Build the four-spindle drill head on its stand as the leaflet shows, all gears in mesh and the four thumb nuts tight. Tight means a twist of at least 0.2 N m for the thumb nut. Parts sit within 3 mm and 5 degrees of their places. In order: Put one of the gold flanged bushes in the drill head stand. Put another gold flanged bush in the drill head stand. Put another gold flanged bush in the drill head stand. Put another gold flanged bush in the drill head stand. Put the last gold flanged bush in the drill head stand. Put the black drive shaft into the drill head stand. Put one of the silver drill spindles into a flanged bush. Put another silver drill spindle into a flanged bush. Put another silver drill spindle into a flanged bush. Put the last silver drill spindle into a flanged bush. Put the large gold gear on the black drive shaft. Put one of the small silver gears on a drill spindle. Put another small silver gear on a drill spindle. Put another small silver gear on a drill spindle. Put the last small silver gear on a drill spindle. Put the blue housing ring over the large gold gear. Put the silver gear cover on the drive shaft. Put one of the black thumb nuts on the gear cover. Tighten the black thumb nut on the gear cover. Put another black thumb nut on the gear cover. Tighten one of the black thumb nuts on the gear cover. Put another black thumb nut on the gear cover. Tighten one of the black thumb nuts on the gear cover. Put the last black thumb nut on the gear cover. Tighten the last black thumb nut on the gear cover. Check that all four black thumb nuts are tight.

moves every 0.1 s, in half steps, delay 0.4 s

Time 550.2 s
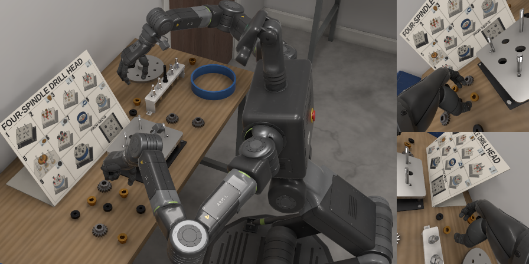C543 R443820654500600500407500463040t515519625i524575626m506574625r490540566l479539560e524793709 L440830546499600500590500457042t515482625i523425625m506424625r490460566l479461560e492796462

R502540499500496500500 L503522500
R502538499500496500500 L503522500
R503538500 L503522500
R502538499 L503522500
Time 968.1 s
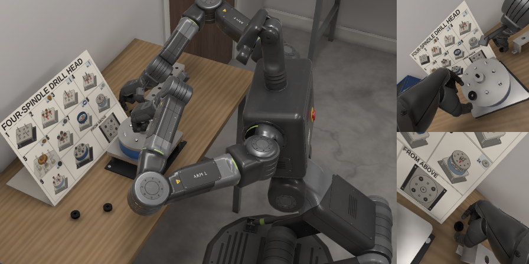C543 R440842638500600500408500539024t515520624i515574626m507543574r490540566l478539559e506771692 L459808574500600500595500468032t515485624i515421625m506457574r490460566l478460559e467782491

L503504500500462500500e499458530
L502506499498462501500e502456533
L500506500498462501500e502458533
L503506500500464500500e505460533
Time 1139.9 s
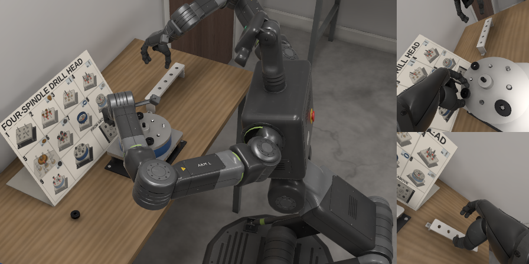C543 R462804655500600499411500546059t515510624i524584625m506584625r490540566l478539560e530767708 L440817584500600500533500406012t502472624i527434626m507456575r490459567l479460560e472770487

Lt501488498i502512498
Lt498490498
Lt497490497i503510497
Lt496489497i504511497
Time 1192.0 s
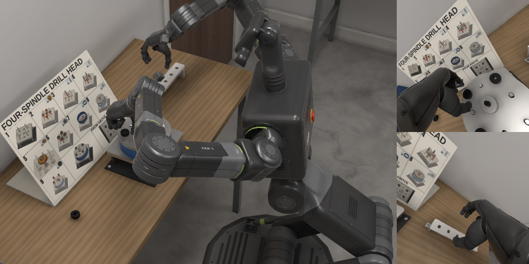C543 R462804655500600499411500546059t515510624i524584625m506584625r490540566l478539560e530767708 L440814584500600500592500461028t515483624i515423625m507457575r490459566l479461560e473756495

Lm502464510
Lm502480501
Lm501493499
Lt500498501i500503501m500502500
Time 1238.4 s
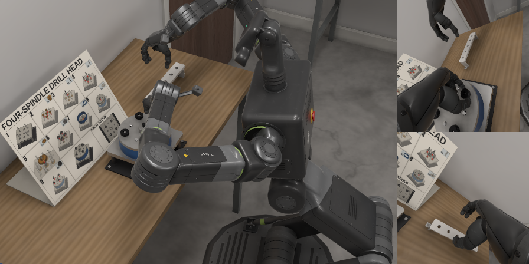C543 R462804655500600499411500546059t515510624i524584625m506584625r490540566l478539560e530767708 L469816595499600500533500406014t516474624i515435625m507455569r490458562l478460556e472761492

Lt496488498i505511497
Lt495486498i505512497
Lt495485498i504512497
Lt497485498i503513497
Lt499485498i502513497
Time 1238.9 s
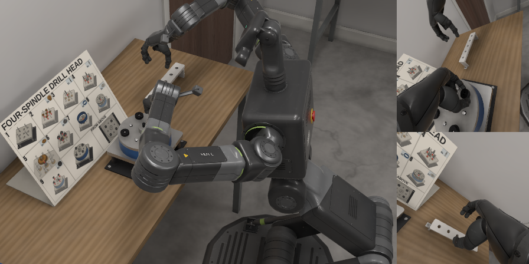C543 R462804655499600499411500546059t515510624i524584625m506584625r490540566l478539560e530767708 L469816595499600500533501406013t514473625i517436626m507455569r490458562l478460556e472761492

Lt501486498i500512497
Lt496498500i503501500
Lt495501500i504497500
Lt497502500i503496500
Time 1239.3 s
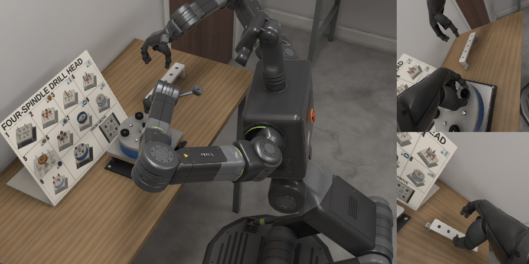C543 R462804655499600499411500546059t515510624i524584625m506584625r490540566l478539560e530767708 L469816595500600500533500406008t505470625i525439626m507455569r490458562l478460556e472761493

Lt503506500i498493500
Lt511508500i490492500
Lt516508500i484493500
Lt514504499i487497500
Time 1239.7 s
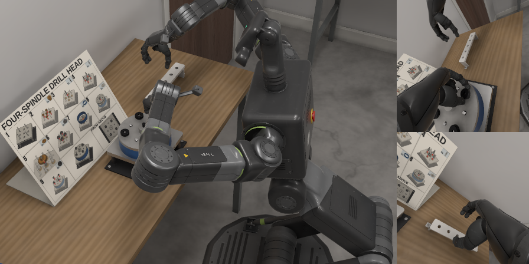C543 R462804655500600499411500546059t515510624i524584625m506584625r490540566l478539560e530767708 L469816595499600500533500406005t499468625i530441626m507455569r490458562l478460556e472761493

Lt508498499i493503499
Lt503491498i499510498
Lt501487498i501513498
Lt498489498i501511498
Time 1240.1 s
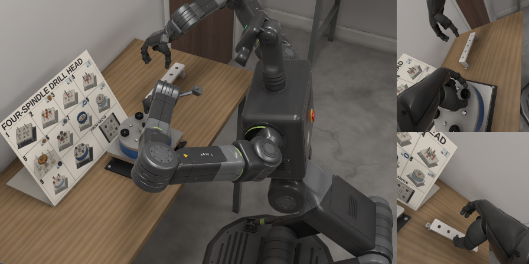C543 R462804655500600499411500546059t515510624i524584625m506584625r490540566l478539560e530767708 L469816595499600500533500406016t509475625i522432626m507455569r490458562l478460556e472761493

Lt497489498i502511498
Lt496489497i503511497
Lt496488498i505511497
Lt495487498i505512497
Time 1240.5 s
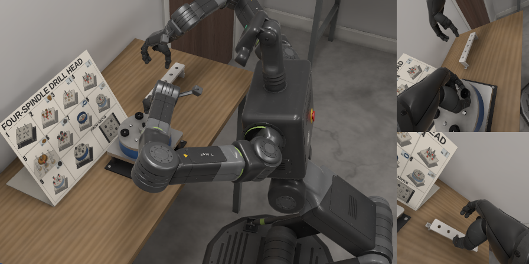C543 R462804655500600499411500546059t515510624i524584625m506584625r490540566l478539560e530767708 L469816595499600500533500406013t516473625i515436626m507455569r490458562l478460556e472761492

Lt495486498i505512497
Lt497485498i504513497
Lt498485498i502513497
Lt500485498i500512497
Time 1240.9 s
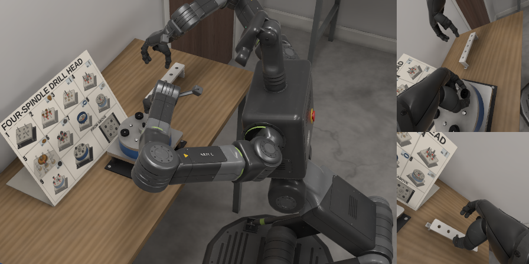C543 R462804655499600499411500546059t515510624i524584625m506584625r490540566l478539560e530767708 L469816595499600500533501406012t512473625i519436626m507455569r490458562l478460556e472761492

Lt497497500i503502500
Lt495500500i504499500
Lt496501500i504497500
Lt500504499i500495499
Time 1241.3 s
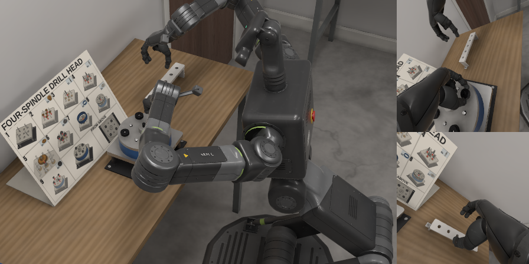C543 R462804655500600499411500546059t515510624i524584625m506584625r490540566l478539560e530767708 L469816595499600500533500406005t503468625i527441626m507455569r490458562l478460556e472761493

Lt508507500i493492500
Lt515509500i486492500
Lt516507500i485494500
Lt511501499i491500499
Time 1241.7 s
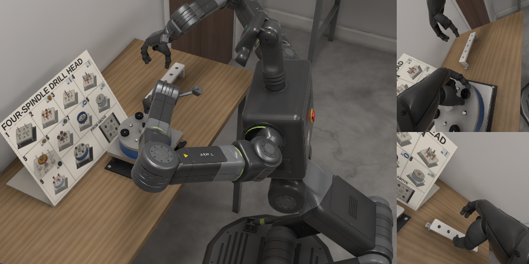C543 R462804655500600499411500546059t515510624i524584625m506584625r490540566l478539560e530767708 L469816595499600500533500406006t498468625i532440626m507455569r490458562l478460556e472761492

Lt505493499i497507499
Lt501488498i500512498
Lt498488498i501512498
hold
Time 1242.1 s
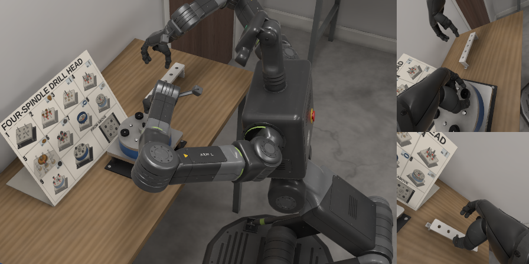C543 R462804655500600499411500546059t515510624i524584625m506584625r490540566l478539560e530767708 L469816595499600500533500406018t514476625i517431626m507455569r490458562l478460556e472761492

Lt497489498i503511498
Lt496488497i504511497
Lt495487497i505511497
Lt495486498i505512497
Lt495485498i504513497
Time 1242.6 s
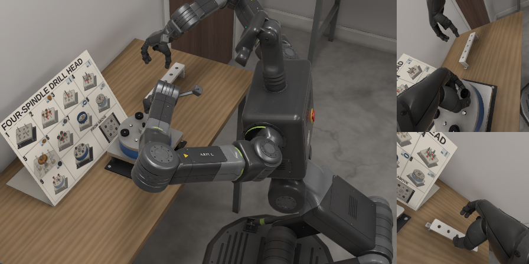C543 R462804655499600499411500546059t515510624i524584625m506584625r490540566l478539560e530767708 L469816595499600500533500406013t515473625i515436625m507455569r490458562l478460556e472761492

Lt497485498i503513497
Lt499485498i501513497
Lt496496500i503503500
Lt496499500i504500500
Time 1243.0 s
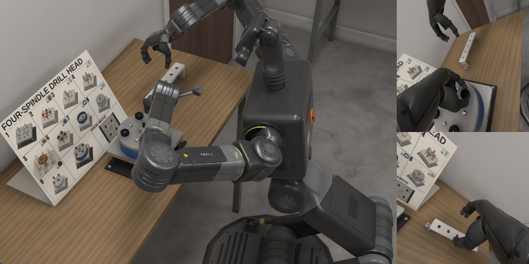C543 R462804655500600499411500546059t515510624i524584625m506584625r490540566l478539560e530767708 L469816595499600500533500406010t508471625i523438626m507455569r490458562l478460556e472761493

Lt495501500i504498500
L502500499t498502499i502496499
Lt505506500i496493500
Lt513508500i489491500
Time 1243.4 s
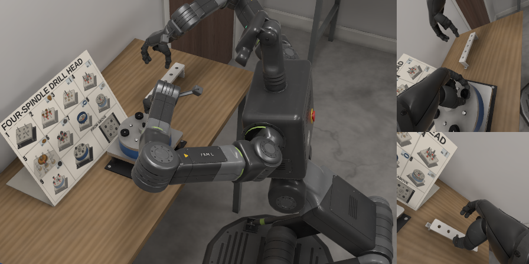C543 R462804655500600499411500546059t515510624i524584625m506584625r490540566l478539560e530767708 L469816595499600500533500406005t501468625i529442626m507455569r490458562l478460556e472761492

Lt516508500i484493500
Lt513503499i488498499
Lt507496499i494505499
Lt503490498i500511498
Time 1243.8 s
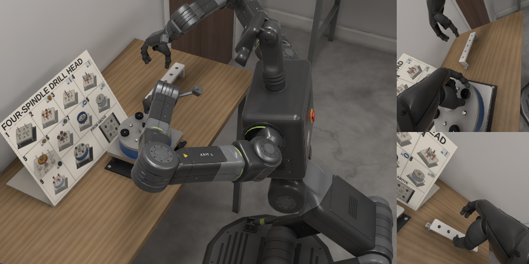C543 R462804655500600499411500546059t515510624i524584625m506584625r490540566l478539560e530767708 L469816595499600500533500406011t501471625i529436626m507455569r490458562l478460556e472761492

Lt501487498i502513498
Lt498489498
Lt497489498
Lt496489497i503511497
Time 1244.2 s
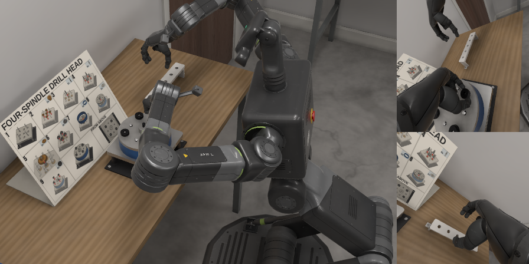C543 R462804655500600499411500546059t515510624i524584625m506584625r490540566l478539560e530767708 L469816595499600500533500406015t516474624i515434625m507455569r490458562l478460556e472761492

Lt496488498i504511497
Lt495487498i505512497
Lt496486498i505513497
Lt496485498
Lt499485498i502513497
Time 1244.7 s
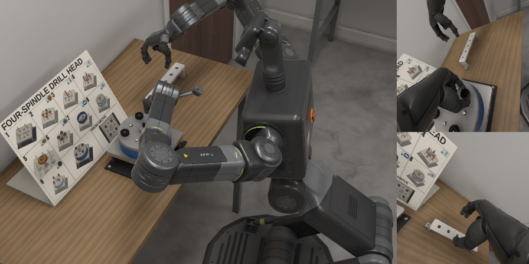C543 R462804655499600499411500546059t515510624i524584625m506584625r490540566l478539560e530767708 L469816594499600500533500406012t514473625i516436626m507455569r490458562l478460556e472761492

Lt501485498i500512497
Lt496497500i503502500
Lt495501500i504498500
Li503497500
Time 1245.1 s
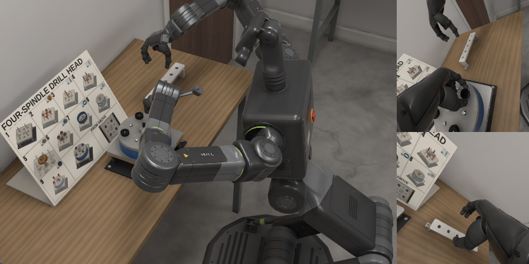C543 R462804655499600499411500546059t515510624i524584625m506584625r490540566l478539560e530767708 L469816595499600500533500406008t506470625i525439626m507455569r490458562l478460556e472761492

Lt502505500i499494500
Lt509508500i491492500
Lt515508500i485492500
Lt515506499i486495500
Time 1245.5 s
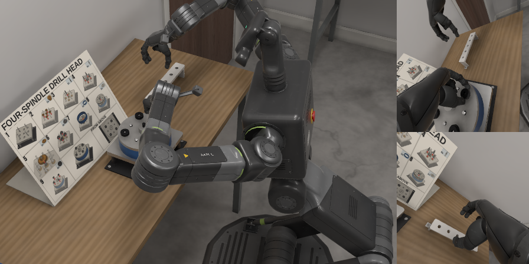C543 R462804655500600499411500546059t515510624i524584625m506584625r490540566l478539560e530767708 L469816594499600500533500406004t500467625i530441626m507455569r490458562l478460556e472761492

Lt510499499i492502499
Lt504492499i498509499
Lt501487498i501513498
Lt498488498i502512498
